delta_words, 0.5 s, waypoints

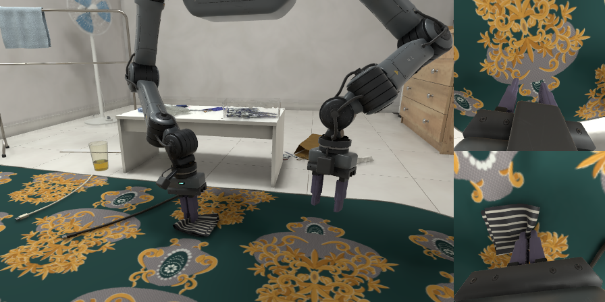R -105 422 776, 8 100 -3, -94 9 33, 9. L 229 327 658, -6 100 -6, -76 0 65, 44. Base. Camera 584, 0 29 96, 100 1 0

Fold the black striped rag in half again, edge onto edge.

R right 23 up 72 near 24 tipnear 1 ccw 1 tipright 2 close 2 L right 1 B500500500
